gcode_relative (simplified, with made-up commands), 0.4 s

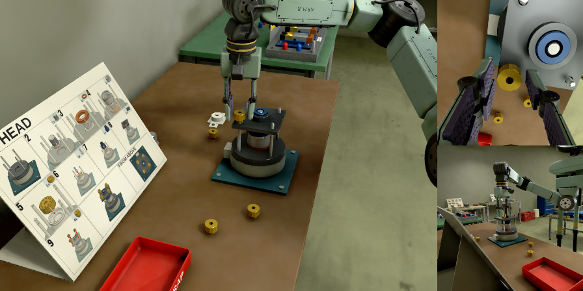R 683 -106 184, 0 0 -100, -98 -17 0, 36. Base. Camera 451 713 643, 28 -79 -55, -95 -32 -1

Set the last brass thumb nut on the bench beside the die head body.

G91 G1 X0.2 Y0.0 Z0.2 A-0.1 B0.1 C-47.7 S36.1
